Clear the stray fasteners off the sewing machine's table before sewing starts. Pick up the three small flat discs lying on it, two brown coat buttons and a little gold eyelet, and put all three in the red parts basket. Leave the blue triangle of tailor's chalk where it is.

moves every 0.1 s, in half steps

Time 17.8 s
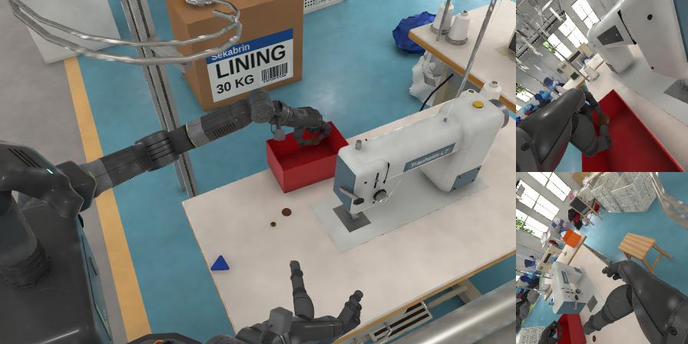C548 R520657330523524594587539469096t515488623i521606624m504606625r487607622l472604602e488692239 L529710467524597506406524478012t518473607i518436608m506456564r490458557l478459552e419688444

L511584513489494535500
L507598509492494527500
L504598504495496518500
L502580502499498510500
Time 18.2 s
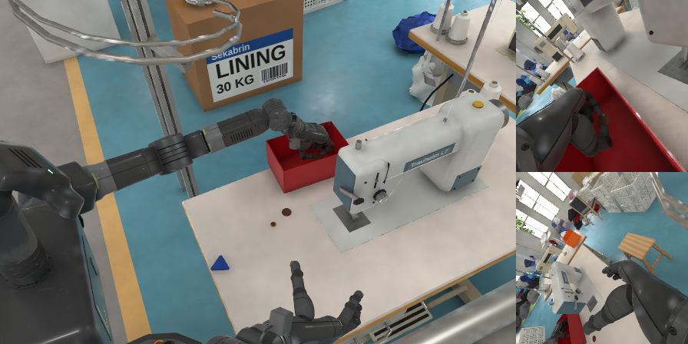C548 R520657330523524594587539469096t515488623i521606624m504606625r487607622l472604602e488692239 L530728469507600500404506474012t518473607i518436608m506456564r490458557l478459552e430685438

L498556500500500506500t499497498r500499500
L498538500500500504500
L498518500
hold
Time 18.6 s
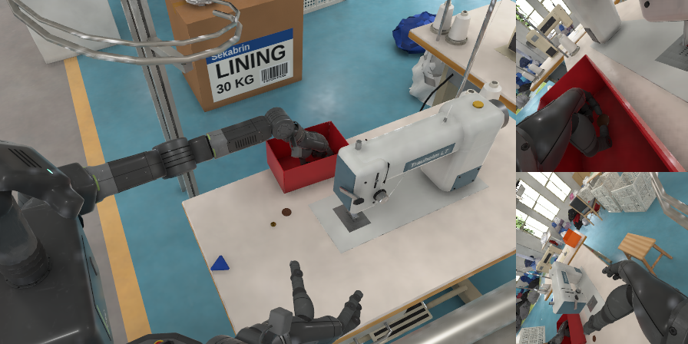C548 R520656330523523594587539469096t515488623i521606624m504606625r487607622l472604602e488692239 L530736469504600500403504474012t517472607i518435608m506456564r490457557l478459552e433686434

hold
hold
Li500504498
Lt500499499i500502499
Lt500501500i500499500
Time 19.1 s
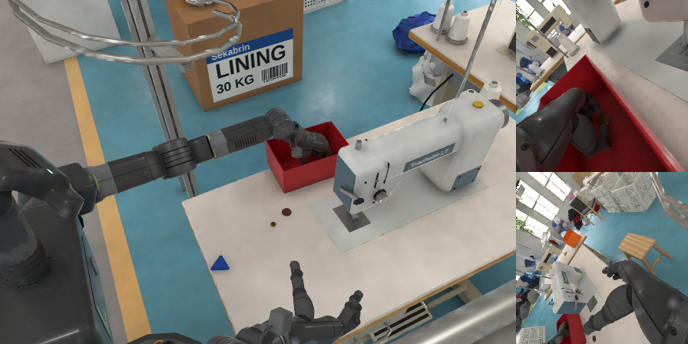C548 R520657330523523594587539469096t515488623i521606624m504606625r487607622l472604602e488692239 L530736469504600500403504474012t517472607i517435608m506456564r490457557l478459552e433686434

Lt500502500i500499500
Lt500503500i500498500
Lt499505500i499494500m500501503r500500502l500500502
Lt499506500i499492500m500500506r500502503l500500503
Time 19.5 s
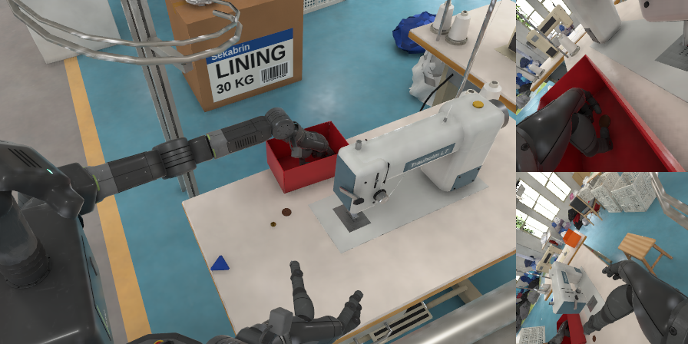C548 R520657330523523594587539469096t515488623i521606624m504606625r487607622l472604602e488692239 L530736469504600500403504474018t517477607i517431608m506456566r490458558l478459553e433686434

Lm500500506r500501503l501502505
Lm500500506r500503504l500501503
Lm500501504r500502504
L498496500m500500503l500500502
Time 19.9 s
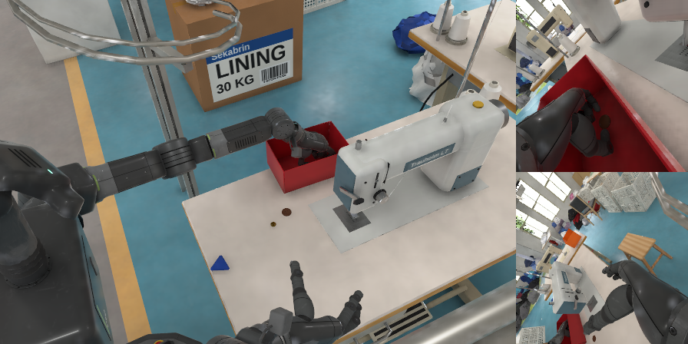C548 R520657330523523594587539469096t515488623i521606624m504606625r487607622l472604602e488692239 L530736469504600500403504474023t516480607i516426608m506457573r490461563l478460557e433686435

L498474500502500498500m500500502r500500502
L496444498502500494500
L496412498503500490500r500499501
L494396498505500484500r500499501l500501501
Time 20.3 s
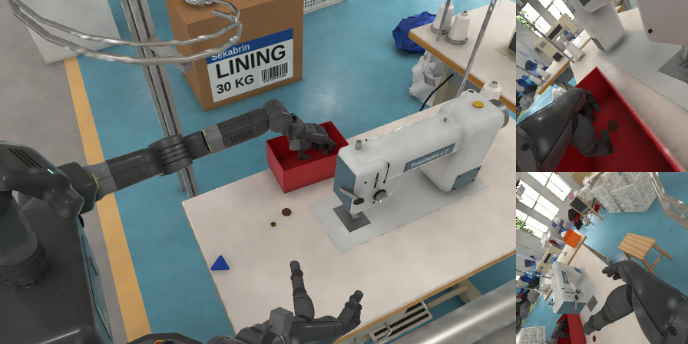C548 R520656330523523594587539469096t515488623i521606624m504606625r487607622l472604602e488692239 L530724469508600502404509474024t516480607i516426608m506456574r490460565l478460559e430686437

L492390495508502477500r500499501e457496537
L489402493513504469500
L485420489513506463500l501500500
L483434485513506461500
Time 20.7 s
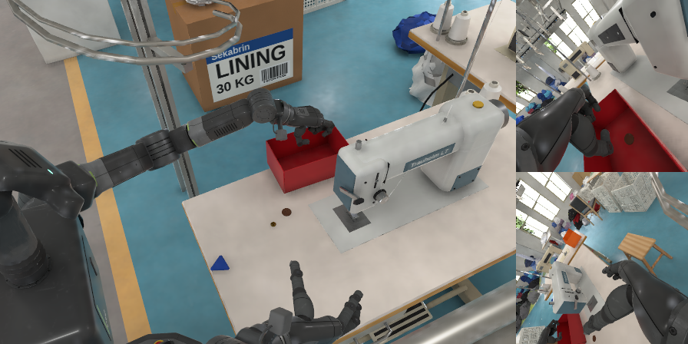C548 R520657330523523594587539469096t515488623i521606624m504606625r487607622l472604602e488692239 L529706467530595510407531478024t516480607i516426608m506456574r490460566l479461559e420687444

L480446478513506461500
L478456474513506461500
L477466468513508461500
L473472464513508461500
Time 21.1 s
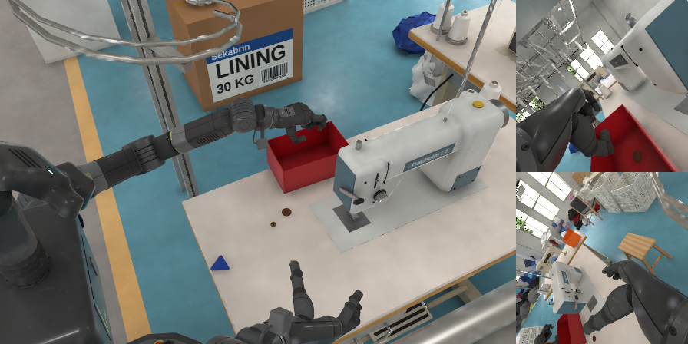C548 R520656330523523594587539469096t515488623i521606624m504606625r487607622l472604602e488692239 L526697462554583517418556487024t516480607i516426608m506456574r490460566l479461559e408695447

L470478455513508461500
L466482447515510463500
L458490428512512473500
L449500414509514487500
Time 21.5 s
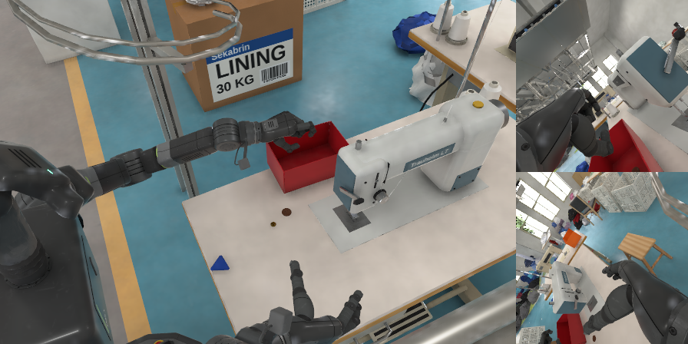C548 R520656330523523594587539469096t515488623i521606624m504606625r487607622l472604602e488692239 L520694451571567519432573497024t516480607i516426608m506456574r490460566l479461559e397705445

L449516410503514508500
L456530420500514526500
L465540433495512538500
L470542445495510540500
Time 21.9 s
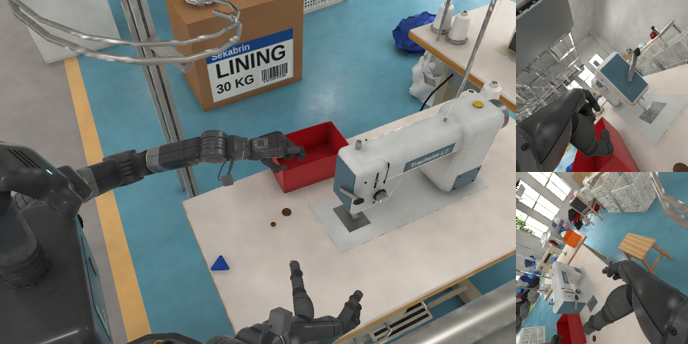C548 R520656330523523594587539469096t515488623i521606624m504606625r487607622l472604602e488693239 L511701436561579513421561503024t516480607i516426608m506456574r490460566l479461559e391706445

L476542452493508542500
L479542460493508542500
L484542469493508542500
L490544479495506542500
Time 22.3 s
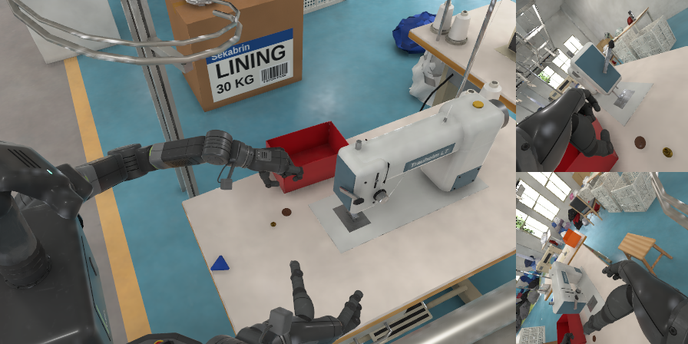C548 R520657330523523594587539469096t515488623i521606624m504606625r487607622l472604602e488693239 L507710428537593506407537505024t516480607i516426608m506456574r490460566l479461559e395702447

L495544486495506542500
L499546488495506542500
L501542492495504538500
L500536494495504532500
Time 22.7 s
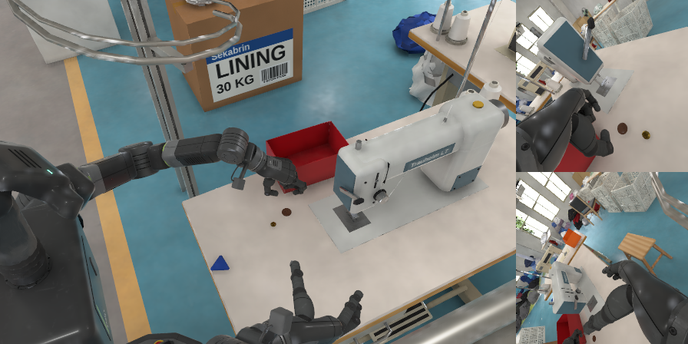C548 R520657330523524594587539469096t515488623i521606624m504606625r487607622l472604602e488693239 L506720426511599502401511508024t516480607i516426608m506456574r490460566l479461559e404699446

L500528498496502524500
L500518498497502518500
L498510498
hold
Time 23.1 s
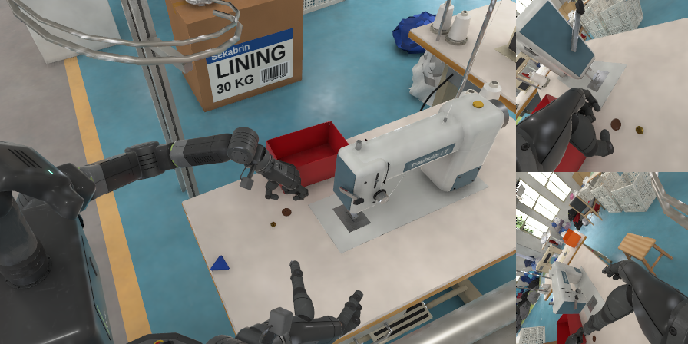C548 R520657330523523594587539469096t515488623i521606624m504606625r487607622l472604602e488692239 L505723425501600500400501509024t516480607i516426608m506456574r490460566l479461559e409698445

hold
L498498500500500500500
hold
L498510500502500500500
L496536496506500497500
L497556494508500497500
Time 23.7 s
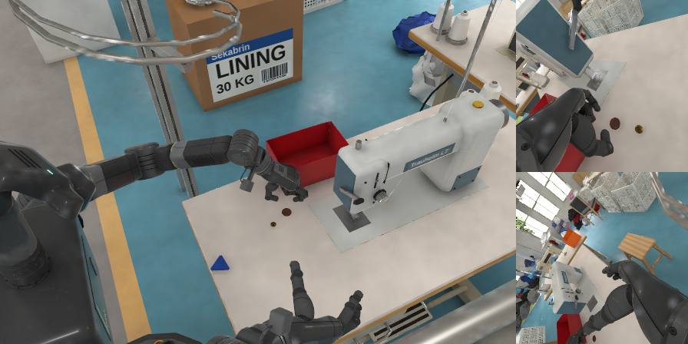C548 R520657329523523594587539469096t515488623i521606624m504606625r487607622l472604602e488692239 L505726425501600502400501509024t516480607i516426608m506456574r490460566l479461559e408699444

L496560496
L498548500
L498538500
L498522500
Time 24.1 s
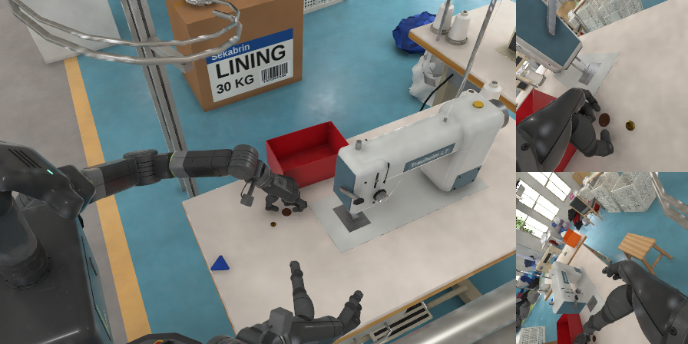C548 R520657330523524594587539469096t515488623i521606624m504606625r487607622l472604602e488692239 L505737425502600504400501509024t516480607i516426608m506456574r490460566l479461559e406703443

L498512498
L498504500
hold
Lt501499500
hold
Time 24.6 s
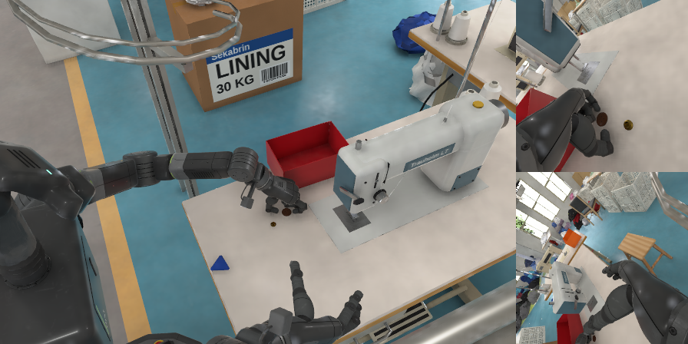C548 R520657329523523594587539469096t515488623i521606624m504606625r487607622l472604602e488693239 L505738425502600504400502509023t516480607i517427607m506456574r490460566l479461559e405704442

hold
Lt501494500i501505500
hold
hold
L496500498i500505500
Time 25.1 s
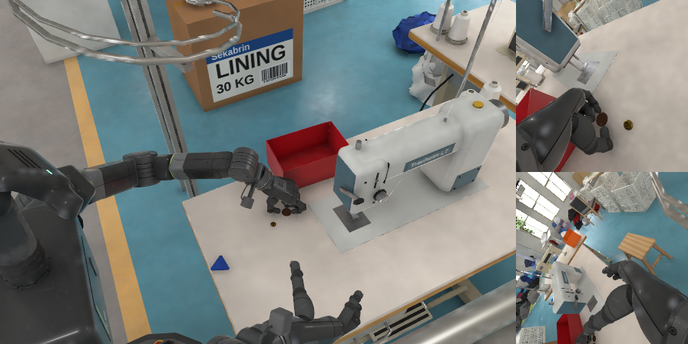C548 R520657329523523594587539469096t515488623i521606624m504606625r487607622l472604602e488693239 L505738425502600504400502509016t517475606i517431607m506456574r490460566l479461559e405704442

hold
Lt500499500i500504500
L498500500t501498500i501504501
Lt501497500i501504501
Lt500500499i500501500
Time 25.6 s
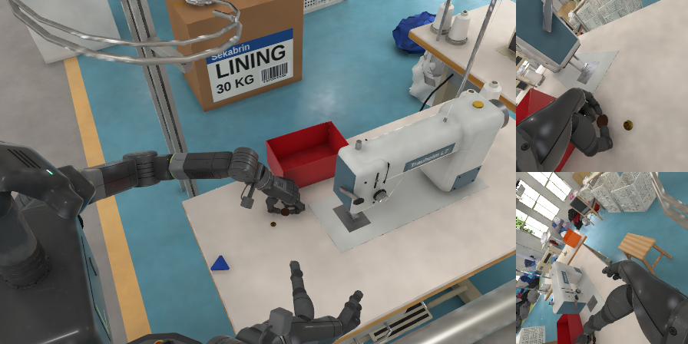C548 R520656329523523594587539469096t515488623i521606624m504606625r487607622l472604602e488692239 L505738425502600504400502509013t517474607i518435608m506456574r490460566l479461559e405704442

L498498500t500498498i500502498m500500498r500500498l500500499
L498494500t500497498i500503498m500500497r500500497l500500497
L498486500t500496499i500504499m500500497
L498478498m500500497r500500497
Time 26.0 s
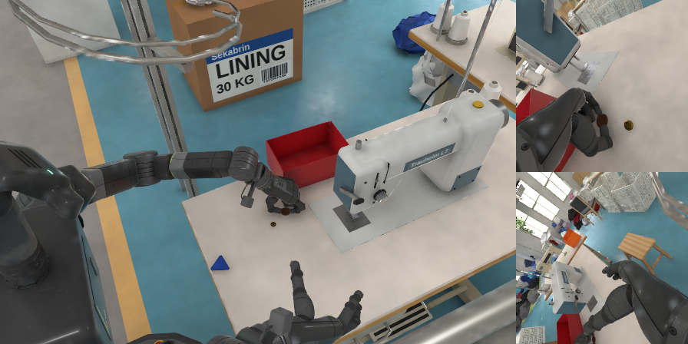C548 R520657330523523594587539469096t515488623i521606624m504606625r487607622l472604602e488693239 L505737425502600504400501509012t518473606i517435608m506456571r490460563l479461557e405703443

L498474498i501505498m500500497r500500497l501499498
L496468498m500500497l501499498
L496462498m500500497r500500497l500499498
L498470498
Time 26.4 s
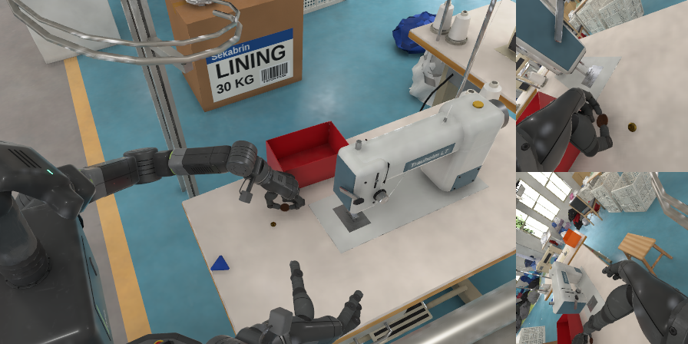C548 R520656330523523594587539469096t515488623i521606624m504606625r487607622l472604602e488692239 L505731424502600504400502509012t518473607i518435608m506456567r490460560l479460554e406702443

L498484500m500500497r500499498l500500498
L498496500
hold
Lm500499499r499499499l500499499
L498490500500498496500
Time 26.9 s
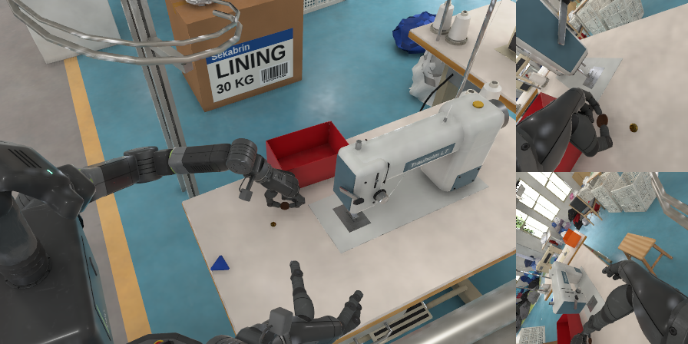C548 R520657330523523594587539469096t515488623i521606624m504606625r487607622l472604602e488692239 L505730425502600504400502509012t518473607i518435608m506456565r490459558l479459553e407701444

L498474502499498486500
L496454504500498476500
L494440505501496466500
L496430506501496462500
